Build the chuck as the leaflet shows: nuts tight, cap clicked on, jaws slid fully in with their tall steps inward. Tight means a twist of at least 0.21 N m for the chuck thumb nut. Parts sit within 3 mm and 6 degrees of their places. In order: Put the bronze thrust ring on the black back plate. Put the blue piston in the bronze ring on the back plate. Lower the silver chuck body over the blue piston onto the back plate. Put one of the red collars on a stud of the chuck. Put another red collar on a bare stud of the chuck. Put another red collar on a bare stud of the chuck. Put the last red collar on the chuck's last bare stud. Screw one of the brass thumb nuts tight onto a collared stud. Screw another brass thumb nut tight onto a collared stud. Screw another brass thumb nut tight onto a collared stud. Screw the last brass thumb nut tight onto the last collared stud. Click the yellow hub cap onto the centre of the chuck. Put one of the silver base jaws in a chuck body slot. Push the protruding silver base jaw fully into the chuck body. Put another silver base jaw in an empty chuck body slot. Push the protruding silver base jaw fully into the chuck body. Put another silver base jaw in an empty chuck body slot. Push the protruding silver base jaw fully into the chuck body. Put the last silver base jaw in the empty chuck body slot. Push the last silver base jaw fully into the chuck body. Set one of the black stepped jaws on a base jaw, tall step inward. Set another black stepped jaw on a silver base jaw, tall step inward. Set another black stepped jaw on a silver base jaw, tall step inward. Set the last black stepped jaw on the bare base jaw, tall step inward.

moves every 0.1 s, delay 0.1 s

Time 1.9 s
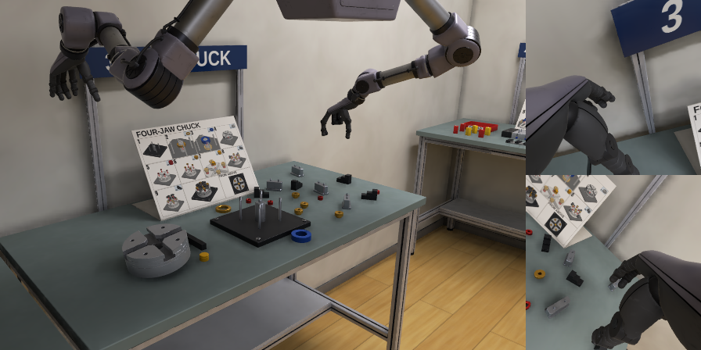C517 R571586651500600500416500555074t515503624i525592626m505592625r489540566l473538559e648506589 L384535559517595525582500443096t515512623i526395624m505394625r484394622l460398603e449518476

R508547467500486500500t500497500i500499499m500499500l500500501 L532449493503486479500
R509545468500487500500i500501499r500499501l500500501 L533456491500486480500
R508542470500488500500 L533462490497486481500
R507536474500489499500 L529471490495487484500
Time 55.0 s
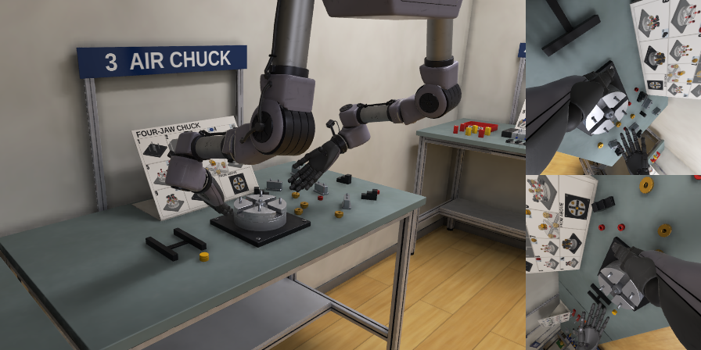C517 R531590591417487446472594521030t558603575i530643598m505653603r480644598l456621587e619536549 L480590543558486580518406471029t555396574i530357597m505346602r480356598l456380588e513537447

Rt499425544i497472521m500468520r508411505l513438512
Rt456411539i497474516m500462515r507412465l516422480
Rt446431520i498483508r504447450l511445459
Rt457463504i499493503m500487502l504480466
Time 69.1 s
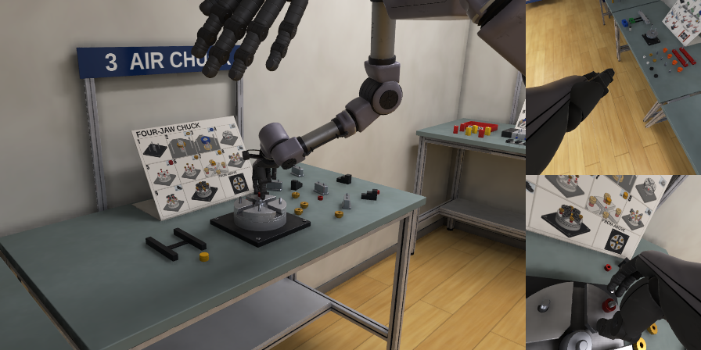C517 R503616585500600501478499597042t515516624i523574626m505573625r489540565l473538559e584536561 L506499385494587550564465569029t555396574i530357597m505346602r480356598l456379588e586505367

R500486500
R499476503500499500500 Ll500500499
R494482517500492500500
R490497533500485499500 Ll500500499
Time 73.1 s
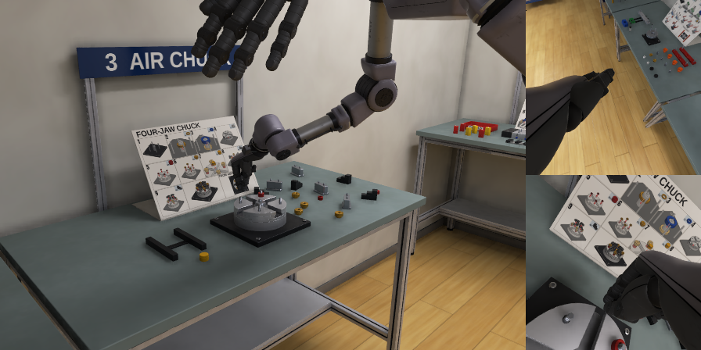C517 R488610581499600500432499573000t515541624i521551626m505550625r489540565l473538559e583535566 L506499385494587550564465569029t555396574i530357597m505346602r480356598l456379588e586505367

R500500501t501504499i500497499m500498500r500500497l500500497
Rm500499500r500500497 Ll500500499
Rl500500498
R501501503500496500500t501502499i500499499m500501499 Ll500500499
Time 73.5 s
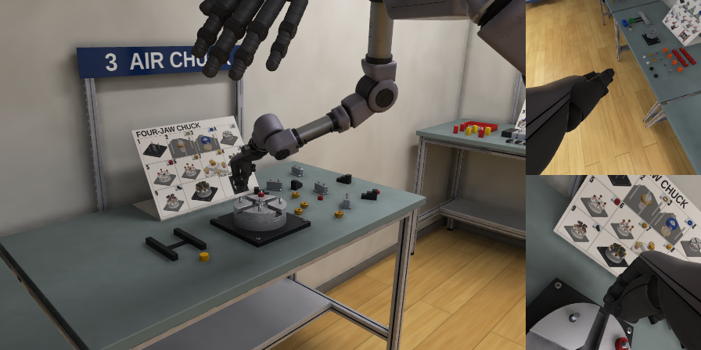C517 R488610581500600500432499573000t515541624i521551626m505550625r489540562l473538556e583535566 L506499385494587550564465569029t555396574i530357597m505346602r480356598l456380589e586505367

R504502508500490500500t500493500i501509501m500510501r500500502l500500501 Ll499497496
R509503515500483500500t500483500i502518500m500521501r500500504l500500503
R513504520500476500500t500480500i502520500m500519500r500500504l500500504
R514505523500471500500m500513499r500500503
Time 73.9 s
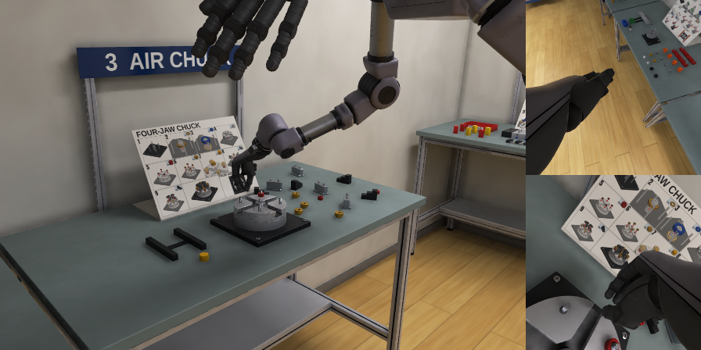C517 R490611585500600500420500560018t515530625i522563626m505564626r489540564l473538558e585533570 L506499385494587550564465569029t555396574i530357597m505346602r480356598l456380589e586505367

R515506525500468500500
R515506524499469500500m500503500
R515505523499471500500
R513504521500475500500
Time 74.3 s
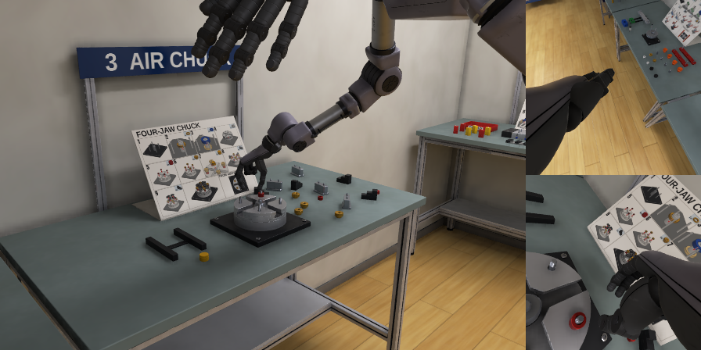C517 R496614595500600500402500520038t515520624i523573626m505573625r489540566l473538560e590526585 L506499385494587550564465569029t555396574i530357597m505346602r480356598l456380588e586505367

R510504518500479500500
R509504516500481500500
R507502513500484500500
R508502512500485500500
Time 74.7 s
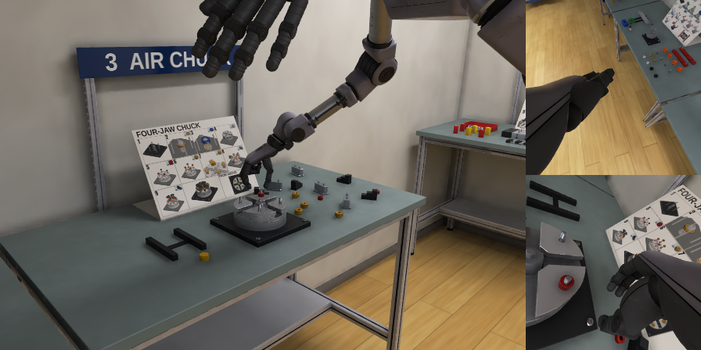C517 R500615602499600500400500491038t515520624i523573626m505573625r489540566l473538560e589519595 L506499385494587550564465569029t555396574i530357597m505346602r480356598l456380588e586505367

R508503511500485499500
R507503511500485499500
R506502510499486499500
R507502511499486499500
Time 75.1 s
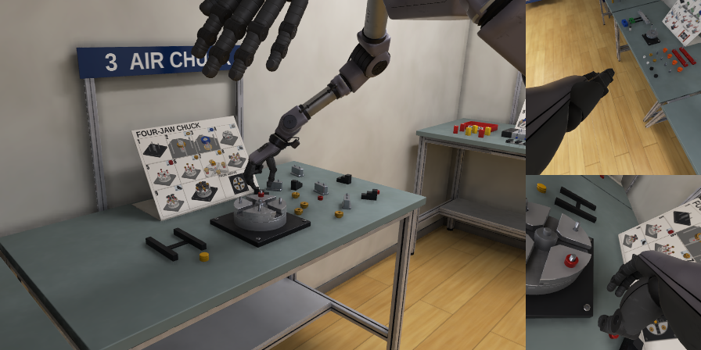C517 R503617607500600501405500470038t515520624i523573626m505573625r489540566l473538560e585514602 L506499385494587550564465569029t555396574i530357597m505346602r480356598l456380588e586505367

R507502511500486499500
R507503511500485500500
R507503511499485500500
R505502509499488500500
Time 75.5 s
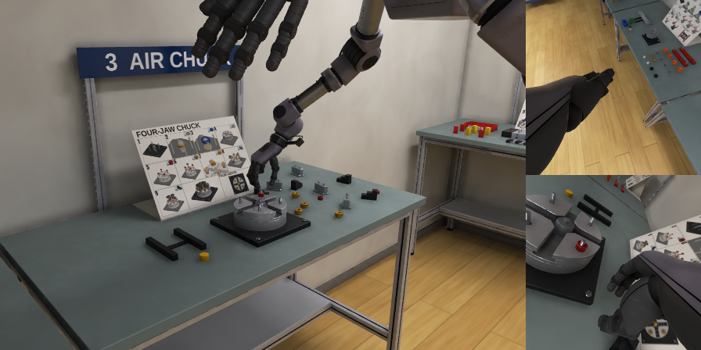C517 R506618612500600501412500452038t515520624i523573626m505573625r489540566l473538560e579510607 L506499385494587550564465569029t555396574i530357597m505346602r480356598l456380588e586505367

R502500505
hold
hold
hold
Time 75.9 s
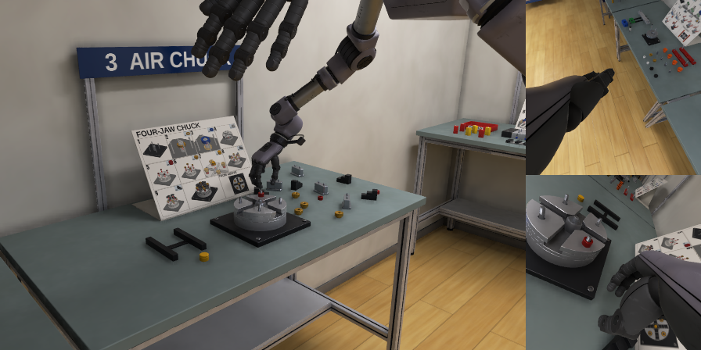C517 R507618613500600500416500445038t515520624i523573626m505573625r489540566l473538560e576509608 L506499385494587550564465569029t555396574i530357597m505346602r480356598l456380588e586505367

B502496500
B507487500
B513478500
B515476500
B510484500
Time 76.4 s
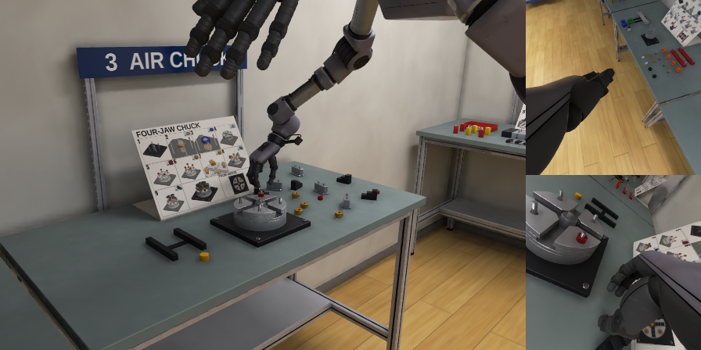C517 R504618617500600500416500445038t515520624i523573626m505573625r489540566l473538560e572509612 L503499389494587550564465569029t555396574i530357597m505346602r480356598l456380588e583505371

hold
hold
hold
hold
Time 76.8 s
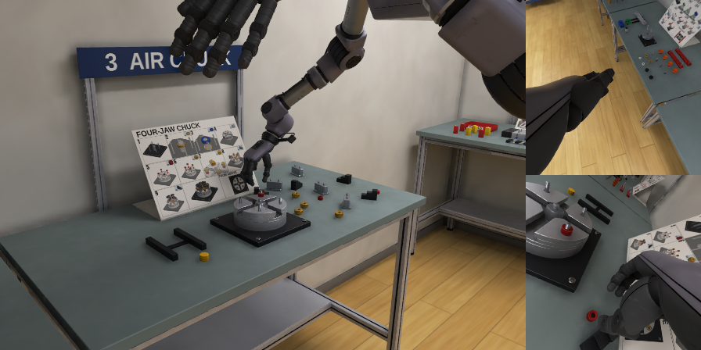C517 R500618620500600500416500445038t515520624i523573626m505573625r489540566l473538560e569509615 L499499392494587550564465569029t555396574i530357597m505346602r480356598l456380588e579505375

hold
R501506501
R502512502
R502510501 Ll500500499
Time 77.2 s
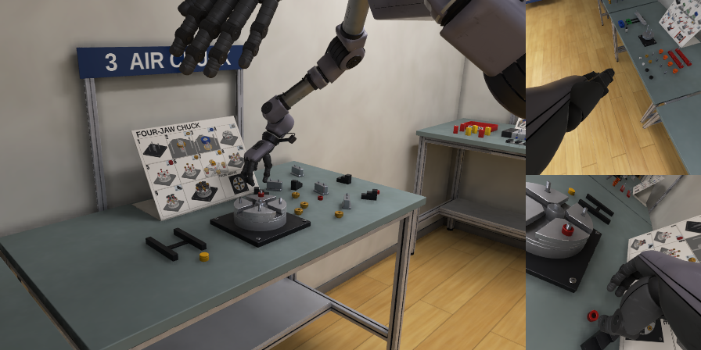C517 R501619621500600500416500445038t515520624i523573626m505573625r489540566l473538560e569510614 L500499392494587550564465569029t555396574i530357597m505346602r480356598l456379588e579505375

hold
Ll500500499
Ll499497496
R500502500t500502500i500497499m500499500
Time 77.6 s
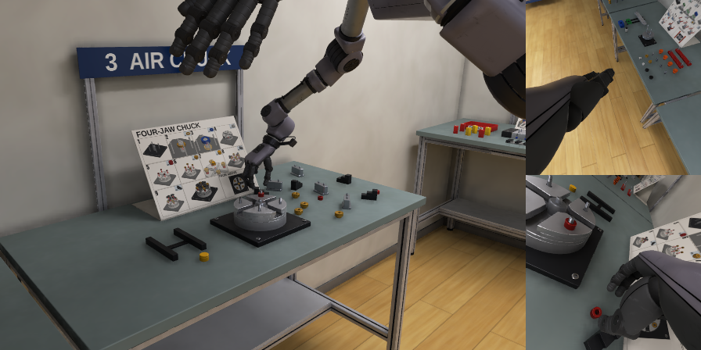C517 R501621621500600500416500445038t515520624i523573626m505573625r489540566l473538560e567512613 L500499392494587550564465569029t555396574i530357597m505346602r480356598l457382590e579505375

R499514502t500505500i499494499m500495500
R499526503500501500500i500495500
R499529501t500504500i500497500m500495500
R500526501t500504500i500496500m500495500
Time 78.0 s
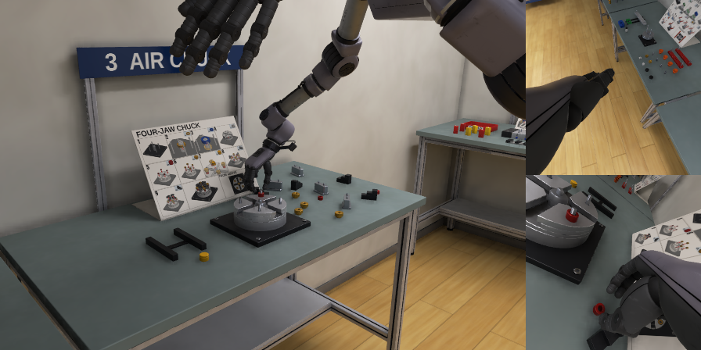C517 R501627622500600500416500446030t515524624i522568625m505570625r489540566l473538560e562516608 L500499392494587550564465569029t555396574i530357597m505346602r480356598l456380589e579505375

R500517499i500496500m500495500
Rt500504500i500496500m500495500
R502502501t500504500i500496500m500495500
Rt500504500i500496500m500495500
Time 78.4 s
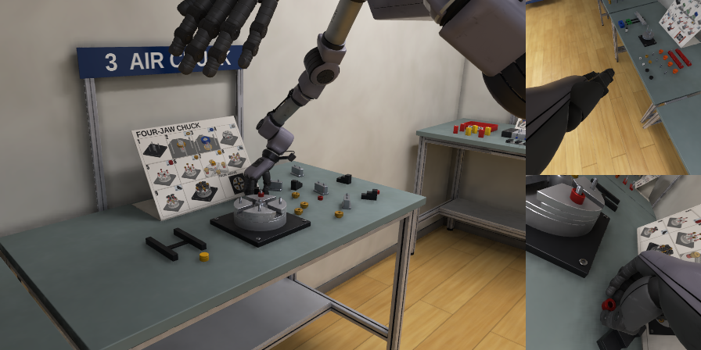C517 R500634621499600500416499446021t515528624i522564625m505564625r489540566l473538560e548520601 L499499392494587550564465569029t555396574i530357597m505346602r480356598l456380588e579505375

Rt500503500i500496500m500495500
Rt500504500i500496500m500495500
Rt499500500i500500501m500499500
Rt500505499i500498499m500499499r500500499l500500499
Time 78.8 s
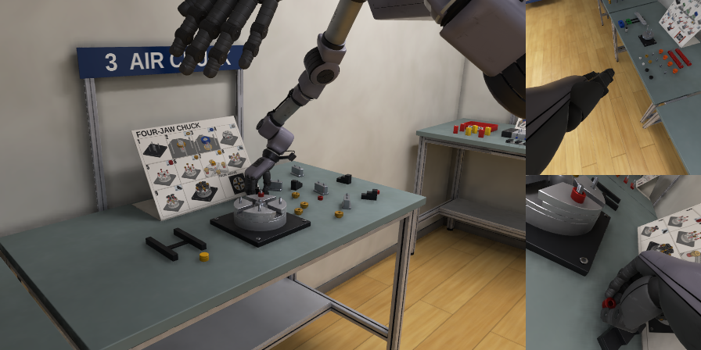C517 R501634622500600500416500446013t516530625i522560626m505558626r489540566l473538560e548520601 L499499392494587550564465569029t555396574i530357597m505346602r480356598l456380588e579505375

Rt500510497i500496498m500497498r500500497l500500497
Rt500514496i500495498m500495497
Rt500513496r500500497l500500498
R499494501i500494499m500494498r500500497l500500498
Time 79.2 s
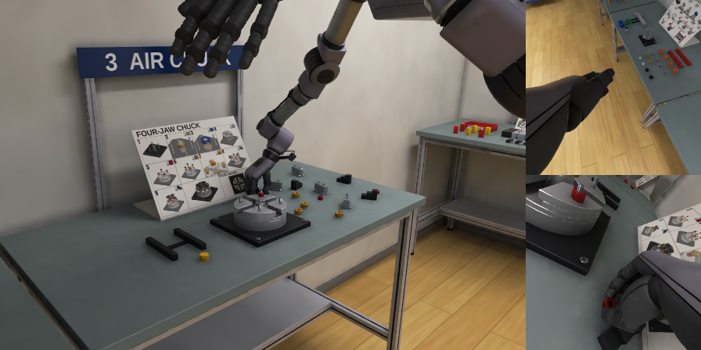C517 R501634622500600500416500446012t515532624i522559625m505558625r489540564l473538557e548520601 L500499392494587550564465569029t555396574i530357597m505346602r480356598l456380588e579505375

R500485500t501512497i500494498r500500497l500500498
R500477495r500500497l500500498
R497473483500500500500r500501497l500501498
R492474470
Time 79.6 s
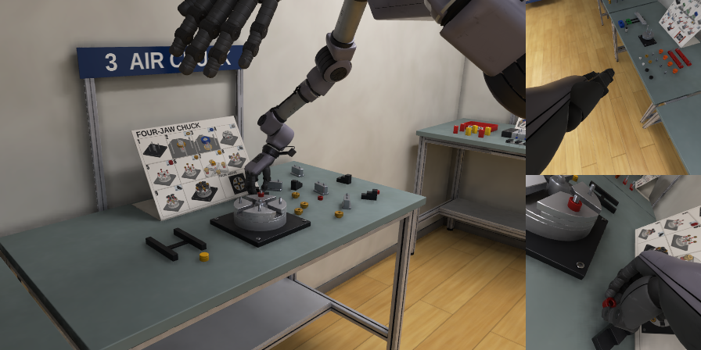C517 R501629621501600500416501446011t515532624i522559625m505558625r489540560l473538555e560518606 L500499392494586550564465569029t555396574i530357597m505346602r480356598l456380588e579505375

R490477460t502512496m500494497r500501498l500501498
R488479453
R486481448r500501498l500501498
R485481445
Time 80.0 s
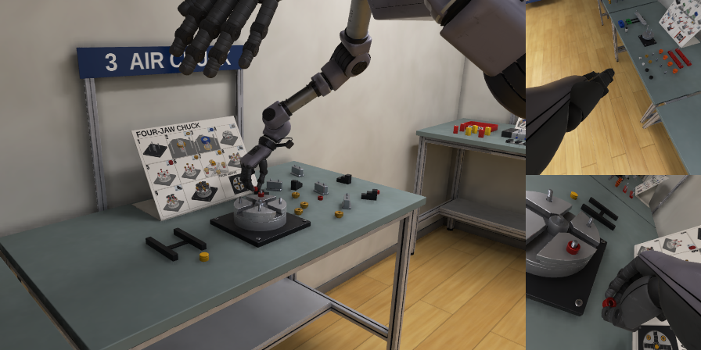C517 R497619607501600501416501445011t515532624i522559625m505558625r488541557l473539552e574515610 L499499392494587550564465569029t555396574i530357597m505346602r480356598l456380588e579505375

R485482445
R485483445
R486485447
R488491456
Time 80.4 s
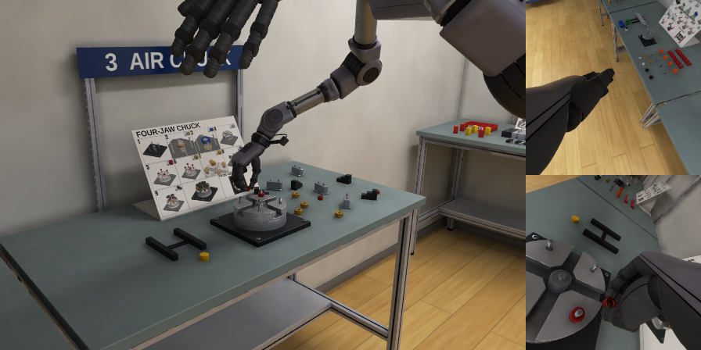C517 R491611584501600500416501446011t515532624i522559625m505558625r488542556l472540551e580521600 L500499392494587550564465569029t555396574i530357597m505346602r480356598l456380588e579505375

R491499466
R495503480
R498503492
hold
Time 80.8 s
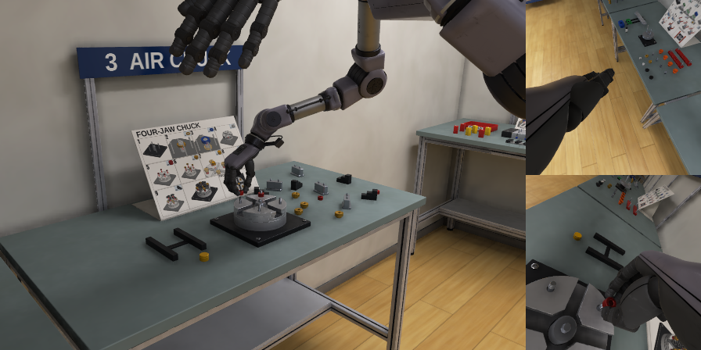C517 R488609569500600500416500446011t515532624i522559625m505558625r488542556l472540551e581528589 L499499392494587550564465569029t555396574i530357597m505346602r480356598l456380588e579505375

hold
hold
R501504500500500502500 Ll500500499
R502507501
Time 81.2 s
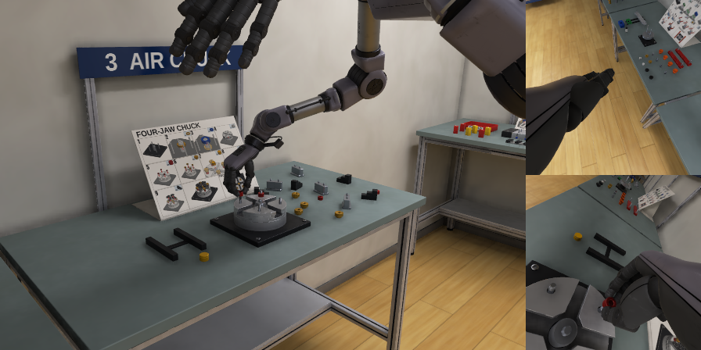C517 R487610569500600500416500446011t515532624i522559625m505558625r488542556l472540551e580529588 L499499392494587550564465569029t555396574i530357597m505346602r480356598l456379588e579505375

R502510501500500502500 Ll500500499
R500510501 Ll499497496
R500510500
R500510500
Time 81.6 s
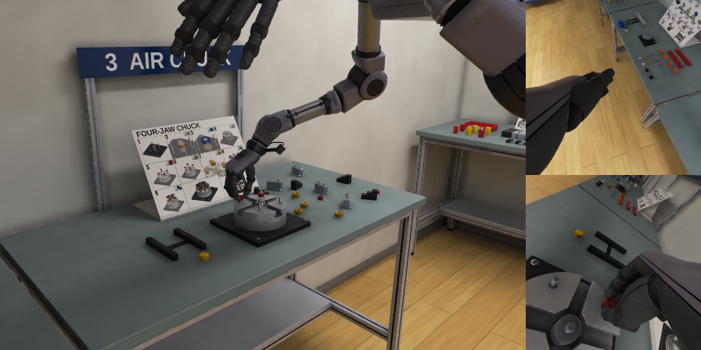C517 R488614569498600500416498446011t515532624i522559625m505558625r488542556l472540551e581529587 L500499392494587550564465569029t555396574i530357597m505346602r480356598l456381589e579505375

R500506500
hold
hold
Rt501509498i500495499m500496498r500501500
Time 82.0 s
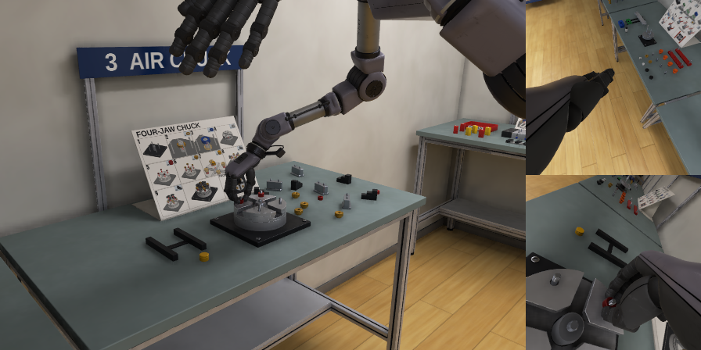C517 R488616569498600500416498446011t516532624i522559625m505558625r488542556l472540551e580530586 L499499392494587550564465569029t555396574i530357597m505346602r480356598l456380589e579505375

Rt500503499i500498499m500499499r500501500
Rt500499500i500500499m500501500r500499500
Ri500501500r500499500
Rt500499500i500501500
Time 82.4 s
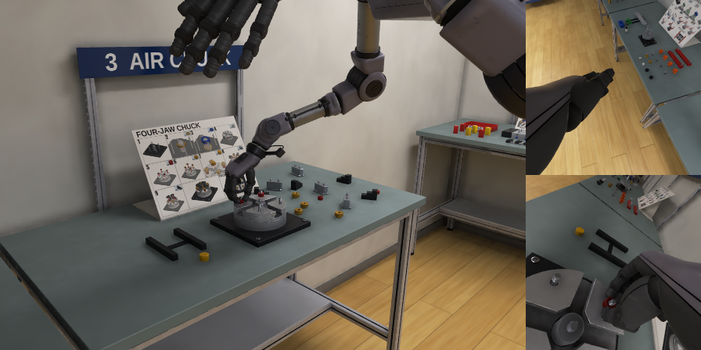C517 R488616569498600500416498446013t515531624i522560625m505559625r488542556l472540551e580530586 L499499392494587550564465569029t555396574i530357597m505346602r480356598l456380588e579505375

Rt500499500i500501500m500501500
Rt500496500i500503500m500503500
Rt500492500i501507500m500509499r500499503l500499502
Rt500487500i501510500m500512499r500499505l500499504
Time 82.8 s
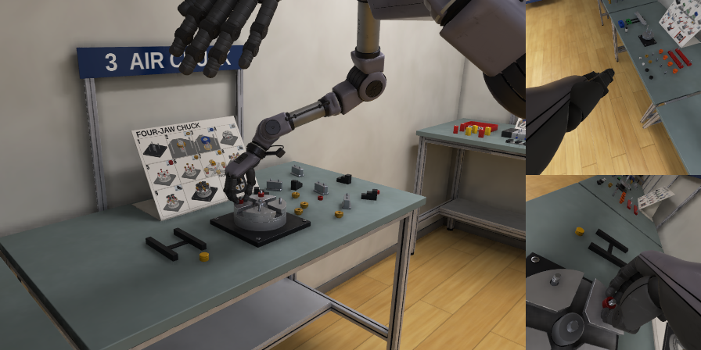C517 R488616569498600500416498446018t515530624i522563625m505562625r488542556l472540551e580530586 L499499392494587550564465569029t555396574i530357597m505346602r480356598l456380588e579505375

Rt500485500i501509500m500510500r500499505l501498505
Rt500487500r500499506l500499505
Rr500499505l500499504
Rt500500501
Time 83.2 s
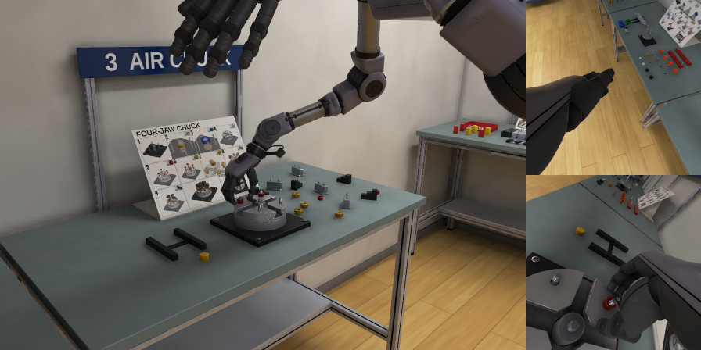C517 R488616569498600500416498446044t515514624i523573625m505573625r489540563l473538557e580530586 L500499392494587550564465569029t555396574i530357597m505346602r480356598l456380588e579505375

R499499500t500506500r500500502
R499497500t500507500l500500501
R500485500
R504475501500499499500
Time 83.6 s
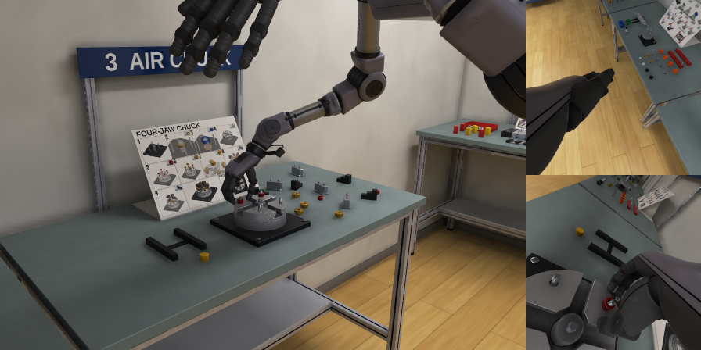C517 R488615569498600500416498446040t515518624i523573625m505573625r489540566l473537559e580530586 L499499392494587550564465569029t555396574i530357597m505346602r480356598l456380588e579505375

R519478509498497498500
R537489516496494496500
R551499522494492495500
R556502522493491494500
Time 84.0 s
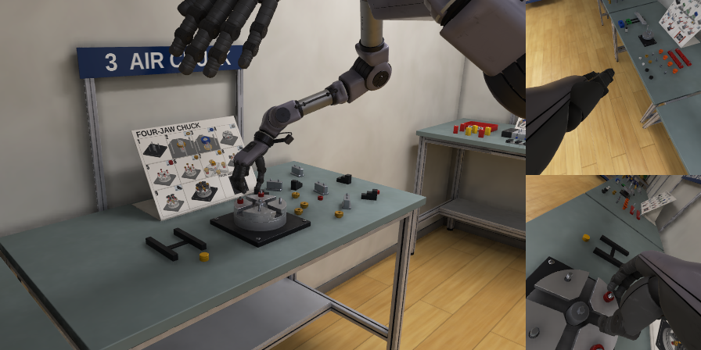C517 R498608573501600497419499441039t515519624i523573625m505573625r489540566l473537560e586523596 L500499392494587550564465569029t555396574i530357597m505346602r480356598l456380588e579505375

R558502523493492494500
R557501524493494494500
R555503527494496493500
R554505530496498493500
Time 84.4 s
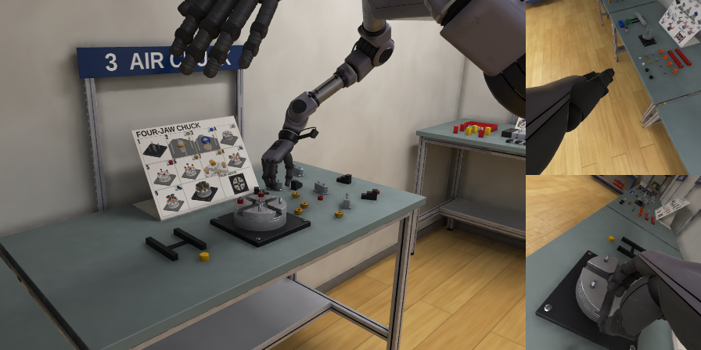C517 R521608583510599489426500433039t515519624i523573625m505573625r489540566l473537560e591507613 L500499392494587550564465569029t555396574i530357597m505346602r480356598l456380588e579505375

R549509533498500494500
R546512537500501495500
R539515540501502498500
R534516540502503500500
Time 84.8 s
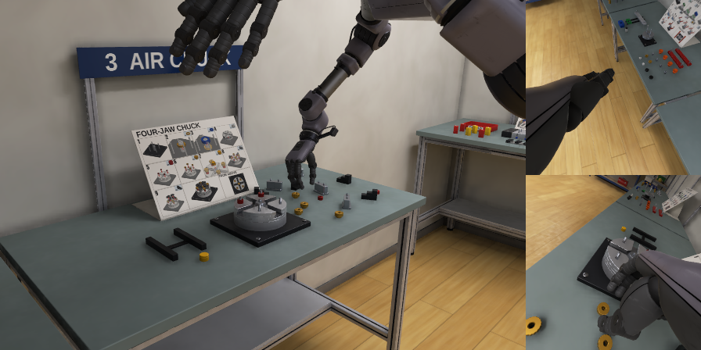C517 R541612597517598487426504433039t515519624i523573625m505573625r489540566l473537560e590495622 L499499392494587550564465569029t555396574i530357597m505346602r480356598l456380588e579505375

R528517539503505503500
R523516538504506505500 Ll500501500
R518513538506506507500
R515511538507506509500
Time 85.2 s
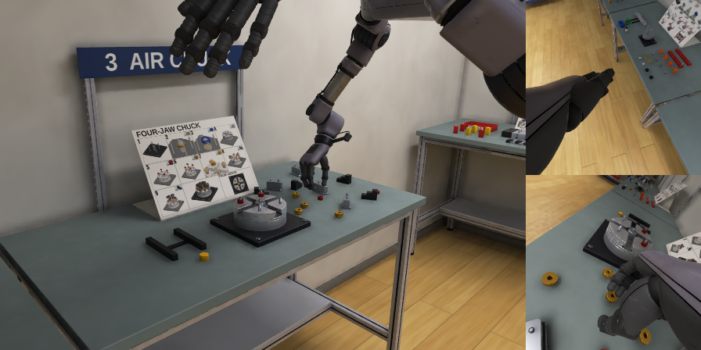C517 R552619613511599490421503439039t515519624i523573625m505573625r489540566l473537560e589495622 L500499392494587550564465569029t555396574i530357597m505346602r480356598l456381589e579505375

R511508533507505508500 Ll499496495
R507505524507504506500
R503502513504503504500 Ll499496495
hold
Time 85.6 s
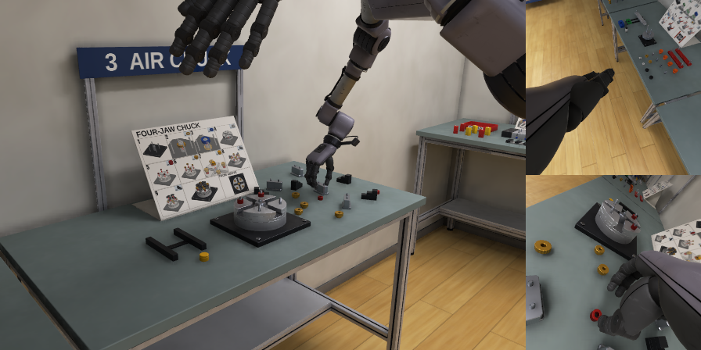C517 R555622625500600500417500445039t515519624i523573625m505573625r489540566l473537560e590498620 L499499392494587550564465569029t555396574i530357597m505346602r480356598l456380589e579505375

hold
R499500500
R500502500i500499500m500499500
R500513500501500499500t500504500i500496500m500496500
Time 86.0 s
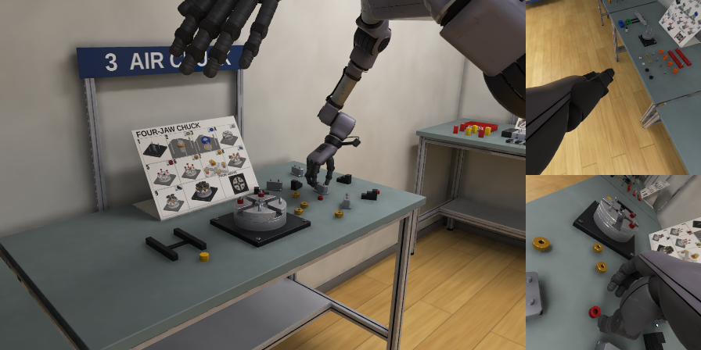C517 R555622626499600500416499445039t515519624i523573625m505573625r489540566l473537560e590498620 L500499392494587550564465569029t555396574i530357597m505346602r480356598l456380588e579505375

R501525500
R500531499t500504500i500496500m500496500
R500527499t500503500i500496500m500496500
R500517499t500503500i500496500m500496500
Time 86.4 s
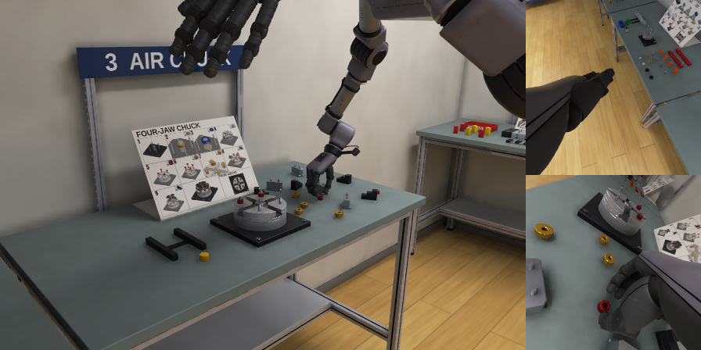C517 R556631626500600500416500446030t515523624i522569625m505568625r489540566l473537560e586508613 L500499392494587550564465569029t555396574i530357597m505346602r480356598l456380588e579505375

Rt500503500i500496500m500496500
Rt499503500i500496500m500496500
Rt499503500i500496500m500496500
Rt499504500i500495500m500496500
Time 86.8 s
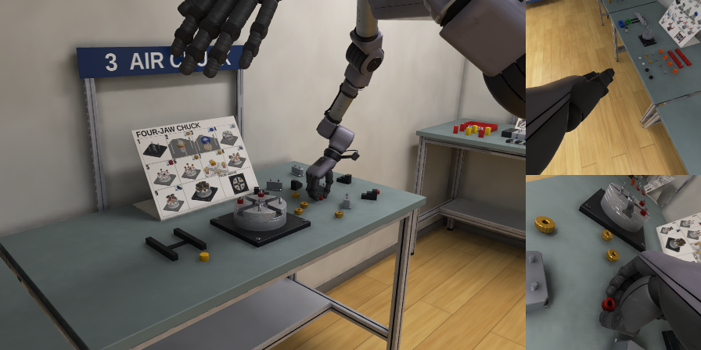C517 R555634626500600500416500445023t515526624i522565625m505563625r489540566l473537560e583513610 L499499392494587550564465569029t555396574i530357597m505346602r480356598l456380588e579505375

Rt500504500i500495500m500496500
Rt500504500i500495500m500496500
Rt500504500i499494500m500495500
R502502501t500504500i499493499m500495500
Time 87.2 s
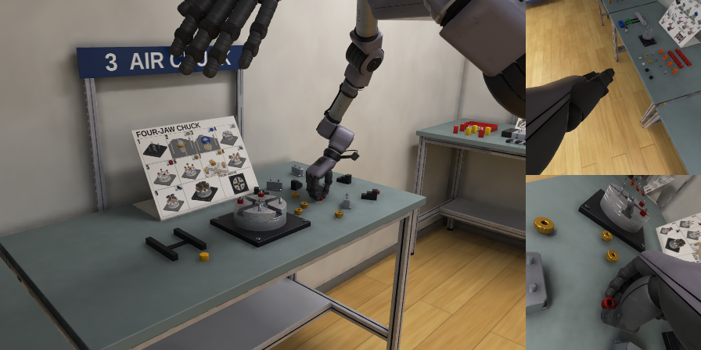C517 R555634625500600500416500445015t515530624i522562626m505558625r489540566l473537560e583513610 L499499392494587550564465569029t555396574i530357597m505346602r480356598l456380588e579505375

Rt500499500i499492499m500498500
Rt501504499i500496498m500499499
R503501500501499499500t501510497i500495498m500498498r500500497l500500498
R504492496499498497500t502515496i500494498m500496498
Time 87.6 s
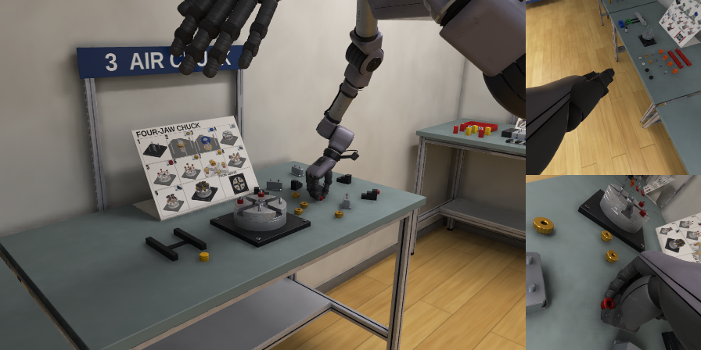C517 R555634626500600500416500445013t515530624i522560626m505556625r489540566l473537560e583513610 L499499392494587550564465569029t555396574i530357597m505346602r480356598l456380588e579505375

R503483488497497495500i499493498m500496498r500500497l500500497
R503479477495495491500t501510497r500500497
R503481466493493488500t501508498m500497499r500500497l500500498
R501481459493492488500t501507498m500498499r500500497l500500498
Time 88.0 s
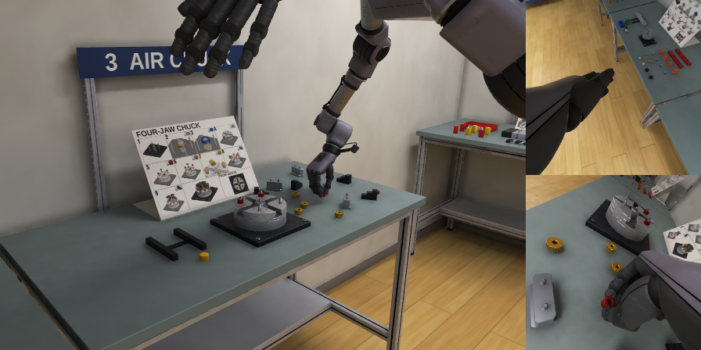C517 R557627619509599495420505441010t515533624i522561626m505555624r489540562l473537556e589505615 L500499392494587550564465569029t555396574i530357597m505346602r480356598l456380588e579505375

R497480459494492489500r500501497l500500498
R492478459496493492500l500500498
R486476458497495495500t501508498r500501498l500501498
R480474453497496498500
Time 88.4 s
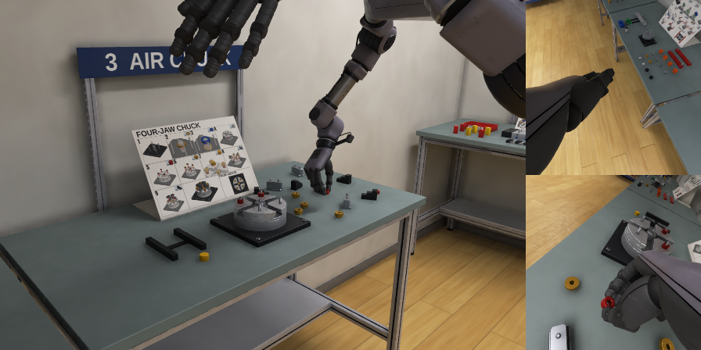C517 R556619602524597490428511432011t515532624i522560626m505555624r488541558l473537554e593498619 L499499392494587550564465569029t555396574i530357597m505346602r480356598l456380588e579505375

R475475452498498501500r500501498l500501498
R468476451499500504500
R462480455500501507500
R453488460502503509500t501511497r500501499l500501499
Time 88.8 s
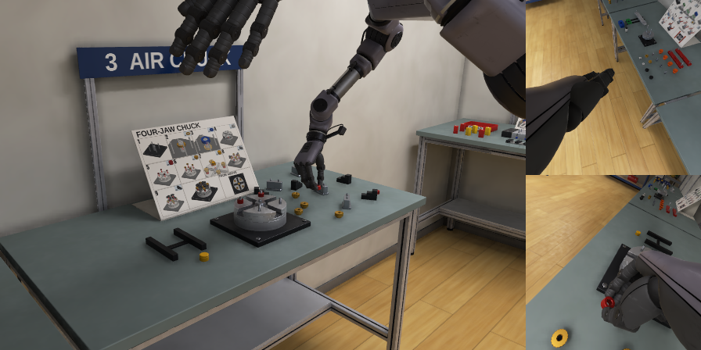C517 R544608582522597489429508430011t515532624i522560626m505555624r488542556l473539552e598496618 L500499392494587550564465569029t555396574i530357597m505346602r480356598l456380588e579505375

R448498466504506510500t501512497i499492497m500497499
R446506468505507510500t502512496i499491497l500501499 Ll500501500
R445511469506508509500l500501500
R446510468506508507500
